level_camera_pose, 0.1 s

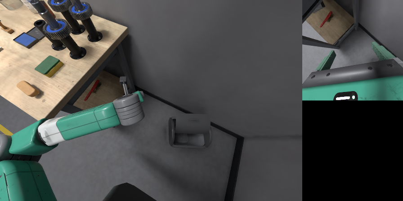R -112 464 191, -23 84 49, 89 -3 46, 110. Base. Camera 1308, 0 93 36, 100 0 0
R472616298477584549589497546110 B500500500

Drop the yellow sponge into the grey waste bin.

R459609300473585545584499553110
